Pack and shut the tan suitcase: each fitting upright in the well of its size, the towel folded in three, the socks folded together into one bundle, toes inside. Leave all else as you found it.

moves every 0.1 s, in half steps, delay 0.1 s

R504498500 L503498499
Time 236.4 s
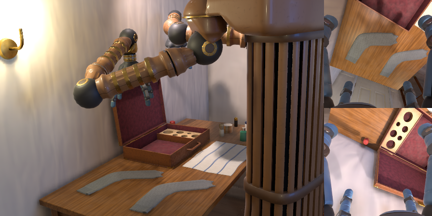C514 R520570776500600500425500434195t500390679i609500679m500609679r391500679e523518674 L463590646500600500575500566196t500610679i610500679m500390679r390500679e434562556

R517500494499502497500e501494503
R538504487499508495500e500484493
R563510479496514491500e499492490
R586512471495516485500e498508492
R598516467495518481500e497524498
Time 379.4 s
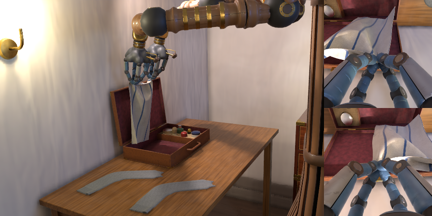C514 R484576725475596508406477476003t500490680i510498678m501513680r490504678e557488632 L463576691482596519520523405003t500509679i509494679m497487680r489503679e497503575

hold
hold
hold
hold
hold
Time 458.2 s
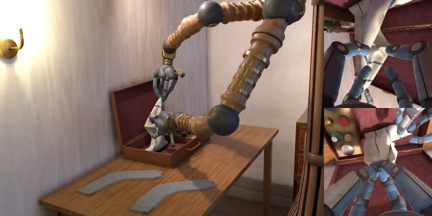C514 R498605720483598498402483491000t500494682i511500683m499513680r490503681e555498635 L490638691466534588443566452052t500535679i535500679m500464678r465500679e551587536

R509500501493534500500 L483498490498526499500
R509498501494534499500 L482496492498526499500
R510498499494534499500 L481496493497528501500
R510498499494534499500 L478496494497528501500
R507498500496534500500 L477496496498526499500
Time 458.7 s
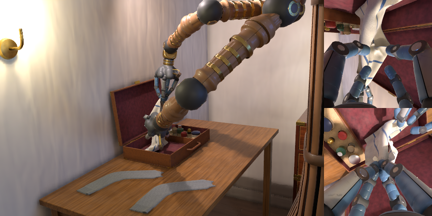C514 R499606720483598498405484525000t500494681i511500683m499513680r490503681e555496635 L485638688489535593433566467052t500535679i535500679m500464678r465500679e525563536

R507498500496534500500r540497468 L479496497498526499500
R508498498494534499500 L480498495497526501500
R509498501493534500500 L484498495497522501500
R509498501493534500500 L489498498497514501500
R510498499494534499500e499504502 L496496500497508501500
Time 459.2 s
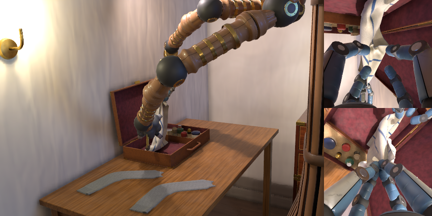C514 R500606720482598498418486556000t500494681i511500683m499513680r490503681e555493635 L480638687509537593427566481052t500536679i535500679m500464678r465500679e510545549

R508498498494534499500
R508498498494534499500 L503498499500500500500
R507498500496532500500
R506498501496526500500
R506498501496518500500
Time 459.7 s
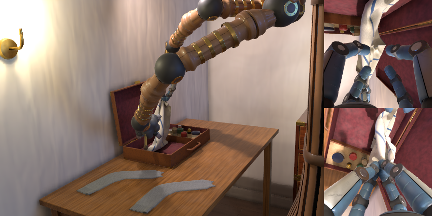C514 R502606719483599499440491580000t500494681i511500683m499513680r490503681e555492634 L480638687511537592427566482052t500536679i535500679m500464678r465500679e508543551

R503498502497510501500
hold
hold
hold
hold
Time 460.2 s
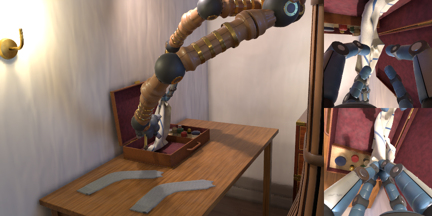C514 R502605719483599498446492584000t500494681i511500683m499513680r490503681e555491635 L480638687511537592427566482052t500536679i535500679m500464678r465500679e508543551

hold
hold
hold
R504500500
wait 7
Re499514502
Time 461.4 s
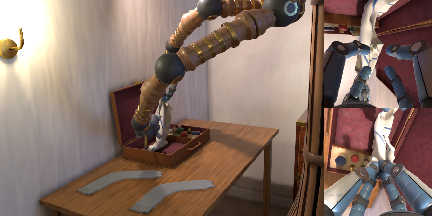C514 R502606719483599498445492583000t500494681i511500683m499513680r490503681e555491635 L480638687511537592427566482052t500536679i535500679m500464678r465500679e508543551

Re501532494
Re502544489
Re503540490
R504500500500498500500e503538495 L504498500497500501500t500502500i502500500m500498500r497500500
R509498496502490501500e504526493 L500490493489502503500
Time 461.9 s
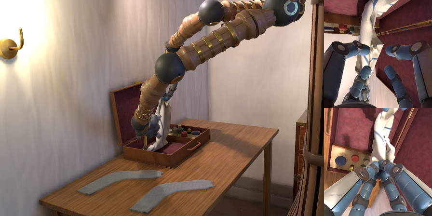C514 R502606719483599498446492583000t500494681i511500683m499513680r490503681e556498632 L480638687511537592427566482052t500536679i535500679m500464678r465500679e508543551

R513498489502480501500 L496480486479506504500r498500500
R521500484503470499500 L497476482467512504500e458396536
R523498481505464499500 L495470481461514507500e457374554
R524498479505462499500 L494472483458514508500e463364583
R525498477504462498500 L494478487457514510500e475366610
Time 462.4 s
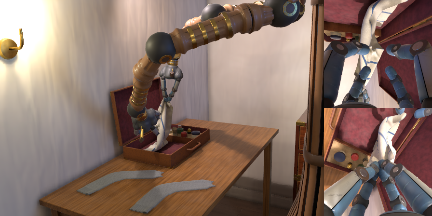C514 R505606715484599498429490569000t500494681i511500683m499513680r490503681e559502627 L478634682515557581423558474056t500537679i537500679m500463678r462500679e500521557

R525500477504462498500 L496484495458516513500e488380625
R524498479504462498500 L496486500460516514500e501406621
R523498481504466498500 L496490500461516515500e509434600
R520498482504468498500 L496490500466516515500e511456576
R521500480504468498500 L497494501466516515500e512474567
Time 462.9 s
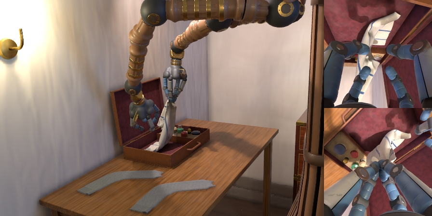C514 R511605709487599497409489539000t500494681i511500683m499513680r490503681e563503621 L476631679516584552413537467056t500537679i537500679m500462679r462500679e498492583

R522498478504466498500 L496494500463516516500e514482568
R522498478504464498500 L496496502461516515500e518490577
R524498479505462496500 L495498504460516516500e519500578
R524498479506462497500 L495496504465514517500e517506566
R525500477505462499500e520522477 L496498502472512512500
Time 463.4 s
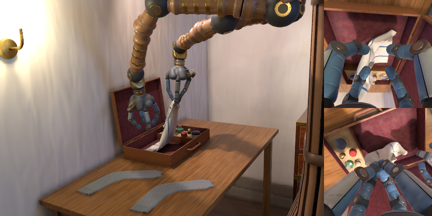C514 R517605703491600497401491505000t500494681i511500683m499513680r490503681e567506614 L474631678509597520405515473056t500537679i537500679m500462679r462500679e502485600

R521498480503466499500e521544480 L500498500482508508500e509514536
R516498484501474498500e517546487
R510500490501486498500e506524497
Re497506505
hold
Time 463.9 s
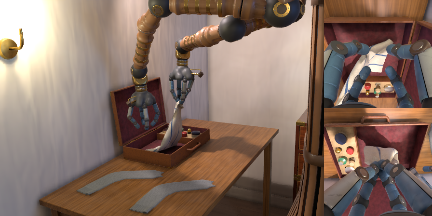C514 R521605698493600498403492478000t500494681i511500683m499513680r490503681e574514608 L473630677504600506403505478056t500537679i537500679m500462679r462500679e504485607

R502498504500500500500
R503498502
hold
hold
hold
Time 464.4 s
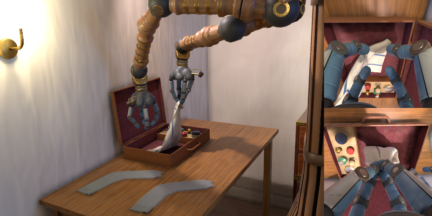C514 R521605698493600498403493478000t500494681i511500683m499513680r490503681e573514608 L473631678504600506403505478056t500537679i537500679m500462679r462500679e504485607

hold
hold
hold
hold
hold
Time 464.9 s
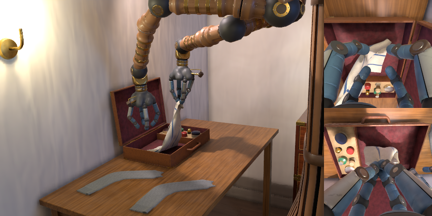C514 R521605698493600498403493478000t500494681i511500683m499513680r490503681e573514608 L473631678504600506403505478056t500537679i537500679m500462679r462500679e504485607

hold
R501506491
R500514479
R499522467
R496528459e517520487
R495530458e525540485
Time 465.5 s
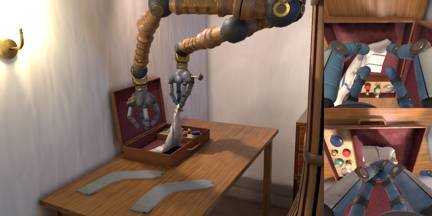C514 R520609692493600498403493478000t500494681i511500683m499513680r490503681e576515605 L473631678504600506403505478056t500537679i537500679m500462679r462500679e504485607

R496532456e525536485
R497532457e519520488
R495532458e515514490
R494536462e513518494
R497542470
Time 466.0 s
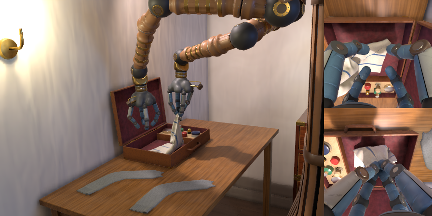C514 R518619680493600499403493478000t500494681i511500683m499513680r490503681e583521600 L473631678504600506403505478056t500537679i537500679m500462679r462500679e504485607

R499548478498498499500
R499550490497498498500
R499552495497500498500
R499554497497500498500
R498554499497500498500e490538524
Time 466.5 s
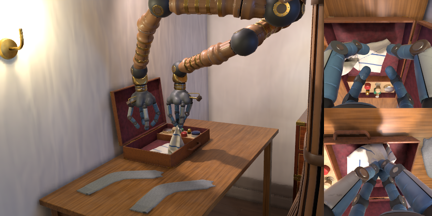C514 R517633675495600497403495477000t500494681i511500683m499513680r490503681e584527601 L473631678504600506403505478056t500537679i537500679m500462679r462500679e504485607

R500552500499500497500e498552524
R500550507e497548526
R502548517e490538529
R502544524499500502500e485532533
R502542529e484530535
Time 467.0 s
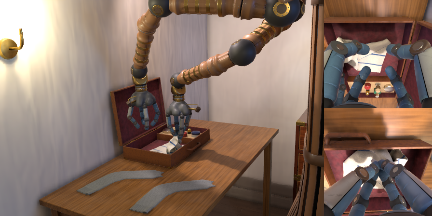C514 R516648678498600496403497477000t500494681i511500683m499513680r490503681e583538607 L473630677504600506403505477056t500537679i537500679m500462679r462500679e504485607

R502542529e484530535
R502540529e484530535
R503530523e487524530
R503520515e488516525
R502510508e493510517
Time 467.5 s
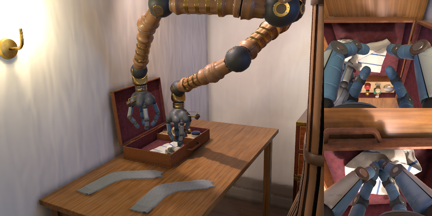C514 R516659685497600496403497477000t500494681i511500683m499513680r490503681e580545614 L473631678504600506403505477056t500537679i537500679m500462679r462500679e504485607

Re494506510
hold
hold
Rt500530480i457500468m501462472r539497470
Rt500515490i471500479m501476482r522497484
Rt500491496i501500492m501503494r496497493
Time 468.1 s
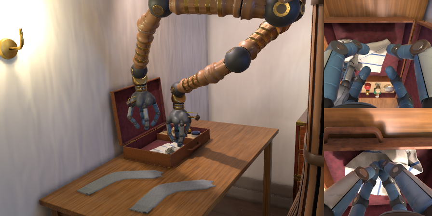C514 R516660685497600496403496477000t500494681i511500683m499513680r490503681e580546615 L473631677504600506403505477056t500537679i537500679m500462679r462500679e504485607

Rt500472498i522500498m501522500r476497498
Rt500472500i526500500m501525501r476498501
Rt500481500i524500500m501522503r478500502
Rt500492499i511500499m500510501r489500500
Rm500503500
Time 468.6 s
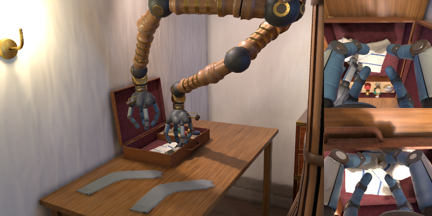C514 R516660685497600496403496477052t500465679i536500679m500537679r466500679e580546615 L473631678504600506403505478056t500537679i537500679m500462679r462500679e504485607

hold
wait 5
R502496501
R501486503
R500472507
R497458512501500498500
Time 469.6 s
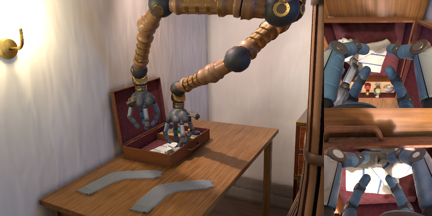C514 R516658686497600496403496477056t500463679i538500679m500538679r462500679e580545615 L473631678504600506403505478056t500537679i537500679m500462679r462500679e504485607

R494448518e484482507
R489454531501502498500
R485470547501506498500 L503500502
R477490559503508499500 L502514508499502502500e497534505
R473508566503508499500 L501530514497506501500e497554501
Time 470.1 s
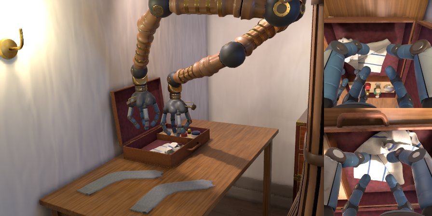C514 R512647694498600497402498480056t500463679i538500679m500538679r462500679e575541617 L473631678504600506403505478056t500537679i537500679m500462679r462500679e504486607

R471516569501508498500 L501546519496510502500e497578505
R471514569503510499500e477508547 L502560524495512504500e503594511
R472514567502510501500e469516570 L503566527495512504500e509602517
R474512564500508500500 L503560527497510505500e514598520
R480510553500506500500 L501548522497508505500e517582515
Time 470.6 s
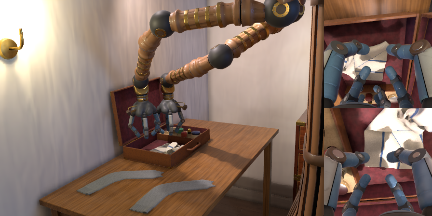C514 R504651713500600499401500489056t500463679i538500679m500538679r462500679e566544634 L473646684503600502401503487056t500537679i537500679m500462679r462500679e504505610

R488508537502506501500 L505536515497508505500e515568511
R495502520 L505518507
hold
hold
hold
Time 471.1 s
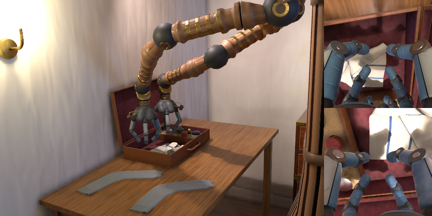C514 R501653720500600500400500492056t500463679i538500679m500538679r462500679e562545643 L473653686500600500400500492056t500537679i537500679m500462679r462500679e507518611

R501514498 L500514500e508536498
R501532498 L500532500e513560494
R501552498 L502552497e520578498
R500562496 L500562496e526580506
R504558498 L500558496
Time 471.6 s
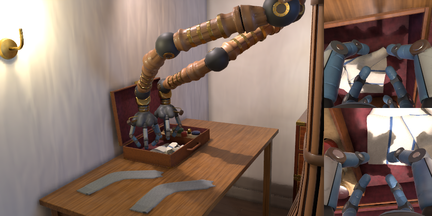C514 R500662719500600500400500492056t500463679i538500679m500538679r462500679e563548646 L472662686501600500400501492056t500537679i537500679m500462679r462500679e509527610

R503542499 L503542499
R503530499 L504528500
R503520499 L504520498
R503508499 L503508499
Lm500499501
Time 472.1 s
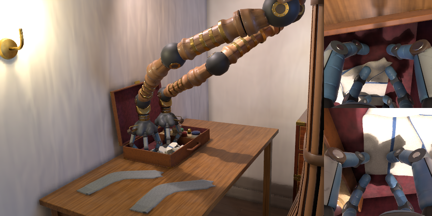C514 R500672719500600500400500492056t500463678i538500679m500538678r462500678e565554650 L472672686500600500400500492055t500537679i537500679m500463678r463499679e513538612

hold
Rt500499501m500500501
hold
Rt500502500i498500500m500498500r502500500 Lt500498500i497500500m500501501r502500501
Rt500505500i496500500m500495500r504500500 L505502499t500495500i495500500m500504500r504500500
R505504496i495500500 L507502500500502500500i495500500r505500500
R506502494500502500500t500505500i495500500m500495500r504500500 L507502500t500495500i495500500m500504500r505500500
R506504494t500505500i495500500m500495500r504500500 L507502500500502500500t500495500i495500500m500504500r505500500
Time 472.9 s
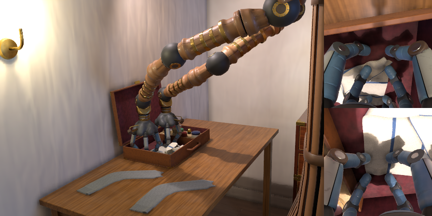C514 R501672719500600500400500492050t500466679i535500679m500535679r465500679e565554650 L472672686500600501400500492048t500533679i533500679m500466678r466500679e513538612

R506504494499502502500t500505500i495500500m501495500r504500500 L508502498t500496500i495500500m500504500r505499500
R506504494t500505500i495500500m501499500r504500500 L510502499501502498500t500495500i495500500m500504500r506499500
R506504494497502501500t500505500i495500500r505500500 L510502499t500496500i495500500m500504500r506499500
R507504492496502502500t500505500i495500500 L508502498501502498500t500495500i495500500m500504500r506499500
R505504491t500504500i495500500r505500500 L508502498501502498500t500495500i495500500m500504500r506499499
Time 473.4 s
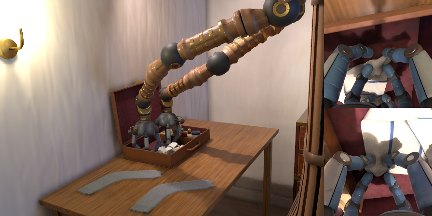C514 R501672718499600499400499494039t500474679i528500679m500533679r471500679e565553649 L473672686501600502400501494035t500526679i526500679m500472679r471501679e513538611

R505504491496500502500t500504501i495500500r505500501 L508502498502502497500t500495500i495500500m500504500r506499499
R505504491495502504500t500504501i494500500r505500500 L508502498t500495500i495500500m500504500r506499499
R505504491494502503500t500504501i494500500r505500500 L509502501504500498500t500495500i495499500m500504500r505500500
R503504490494502503500t500505500i494500500r500499500 L509502501505502496500t500495500i495499500m500505500r505500500
R504504493495502504500t500505500i494500500 L509502501505502496500t500495500i495499500m500505500r505500500
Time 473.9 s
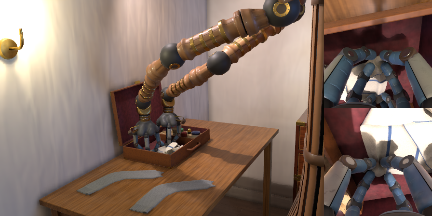C514 R502671716496600497400496495031t500482679i520500679m500533679r477501679e565553647 L474672686503600504400503495021t500518679i518501679m500477679r479500679e512538609

R504504493494502506500t500505500i494500499 L510502499505502496500t500496500i495500500m500505500r505500500
R504504493t500505500i493500499 L510502499505502496500t500496500i495500500m500505500r505500500
R503506495496500502500t500505500i494500499 Lt500495500i495500500m500506500r506500500
Rt500505500i493499499 Lt500495500i495500500m500506499r507500499
R502506497t500505497i491499495m500492497r507499497 Lt500494499i494500499m500507499r506499498
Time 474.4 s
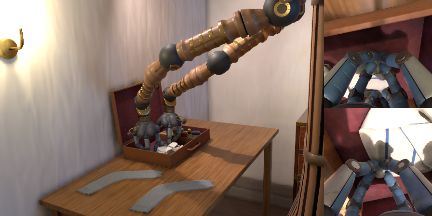C514 R502671715493600494400493496025t500489679i514501680m500533679r476501679e565552647 L475671686506600508400506497010t500512679i512500679m500483680r484501680e511539606

R502504497497500501500t500514491i476498485m500478490r521500489 L508504502499500497500t500498499i498500499m500507499r503499498
R501496498t500522484i465497474m500467482r532500480 L509496501m499508499
R503480499499498502500t500523484i463496472m500471483r530500480 L513484498501498498500t500496498i496500498m499504498r506499497
R505462499499496502500m500483489 L512464495500496500500t500487493i483499490m499516489r519499489
R508452498500494500500 L513450494500494500500t500479487i470500480m499528479r531500480
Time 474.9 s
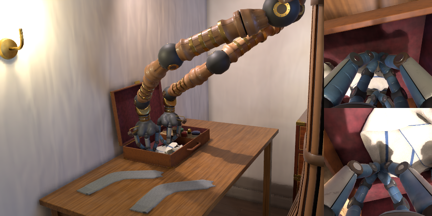C514 R502670715493599493400493496000t500494677i510507678m500513671r484501675e565551646 L476670686507599508400507496004t500511680i511500680m501488681r484500681e510537605

R506448497500494500500 L514446492500494500500t500473481i462500471m499537471r539500471
R505450499500494500500e498488492 L512450491501494498500t500474482m499536472
R504450500500494500500 L511450493501494498500r537501472
R507454500498494499500 L512452495498494499500i464501472
R504462500498496499500 L511460497498496499500
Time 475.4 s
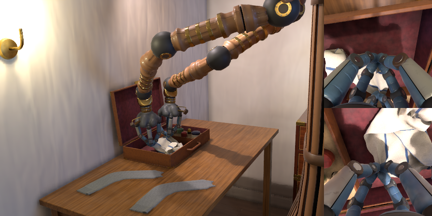C514 R504657714493599493401492490000t500494677i510507678m499514671r484501675e564546640 L479657684506599509401507490000t500509679i509499679m501488679r487499679e504525598

R504474500501496498500 L508472498
R504486500 L505484499
R504494500
L503498499500498500500
hold
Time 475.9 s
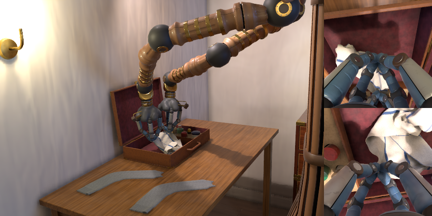C514 R504650714494600493401493487000t500494677i510506678m499514671r484501675e564542638 L480650683506599508401507488000t500509679i509499679m501488679r487499679e502519596

R502500501 L502498501
hold
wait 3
R504496500 L503496499
R505482499 L506482497
R509466496499498502500 L512466495
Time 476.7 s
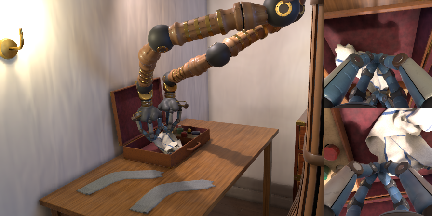C514 R504650714494600493401493487000t500494677i510506678m499514671r484501675e564542638 L480650683506599508401508487000t500509679i509499679m501488679r487499679e502519596

R514448492 L517448491500498500500
R515434490500496500500 L520434489500496500500
R515426490e498472480 L521426487500496500500
R517426491499496497500e498474483 L521426487
R518430492499496497500 L521426487499496497500
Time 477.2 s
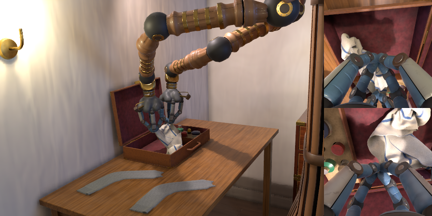C514 R507635711493599492401492485000t500494677i510506678m499514671r484501675e564535631 L484636680505599509401507485000t500509679i509499679m501488679r487499679e499506590

R517428491498496499500 L520426489499496497500
R517428491 L520428489498496499500
R515428490500496500500 L520428489
R517430491e501474487 L522428490498498499500
R517432491 L519430490
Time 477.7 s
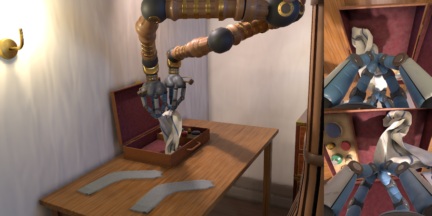C514 R511615709493599492402492481000t500494677i510506678m499514671r484501675e564525624 L489616676505599509402507482000t500509679i509499679m501488679r487499679e498489583

R516434493499498497500 L518432492501498498500
R515434495499496497500 L517434491501496498500
R515434495 L517436491
R516436493500498500500 L518436492498498499500
R516436493e501472491 L517434494
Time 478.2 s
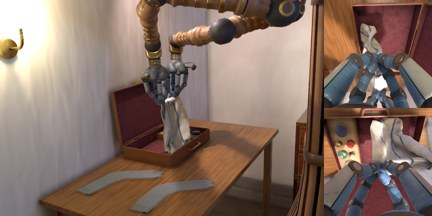C514 R515597706494599492402493479000t500494677i510506678m499514671r484501675e565515619 L493597673505599510402507479001t500509679i509499679m501488679r487499679e500475576

R516434493498498499500e500478496 L518434492
R516434493498498499500e498474499 L518434492
R513438494e499464495 L516436493498498499500
R512452495e498474499 L515450495e503496479
R508462498500498500500 L511464497500498500500e493518475
